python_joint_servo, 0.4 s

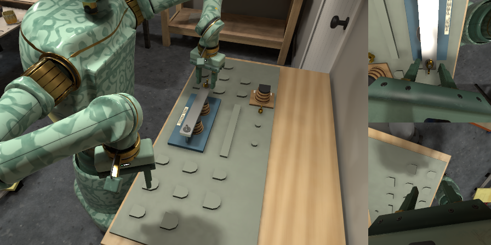R joints 141 81 -111 120 -122 127 -126, 398 -390 162, 0 0 -100, -87 -49 0, 60. L joints 121 34 -104 116 132 -96 5, 439 114 100, 0 0 -100, -97 25 0, 47. Torso joints 238. Base. Camera 613 -673 686, -22 68 -70, 95 31 0
right.servo_j([2.458, 1.415, -1.938, 2.095, -2.125, 2.222, -2.193])
right.gripper.move(0.060)
left.servo_j([2.117, 0.586, -1.808, 2.027, 2.310, -1.684, 0.081])
left.gripper.move(0.047)
torso.move(0.238)
base.move(0.000, 0.000, 0.000)

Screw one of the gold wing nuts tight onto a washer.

left.servo_j([2.117, 0.584, -1.807, 2.026, 2.312, -1.686, 0.079])
left.gripper.move(0.008)
